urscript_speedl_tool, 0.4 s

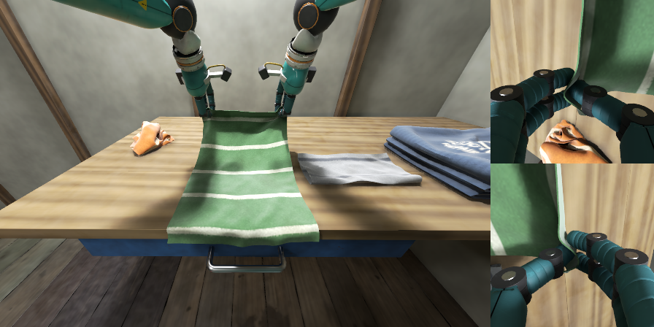R 108 115 496, -4 84 54, 0 -54 84, 0, tips 0 -6 146, 12 4 148, -12 5 148. L -110 119 495, 4 84 54, 1 54 -84, 0, tips 0 5 144, 12 -5 146, -12 -6 145. Base. Head 0 31. Camera 1066, 0 51 86, 100 0 0

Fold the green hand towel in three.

speedl(in_tool([-0.001, 0.004, 0.004, -0.01, 0.00, 0.00]), a=5) # right
rq_move(255) # right
set_thumb([0.000, 0.000, 0.000]) # right
set_index([0.000, 0.000, 0.000]) # right
set_middle([0.000, 0.000, 0.000]) # right
speedl(in_tool([0.000, -0.004, 0.003, 0.02, 0.00, 0.00]), a=5) # left
rq_move(255) # left
set_thumb([0.000, 0.000, 0.000]) # left
set_index([0.000, 0.000, 0.000]) # left
set_middle([0.000, 0.000, 0.000]) # left
set_base([0.000, 0.000, 0.000])
set_head([0.00, 0.00])
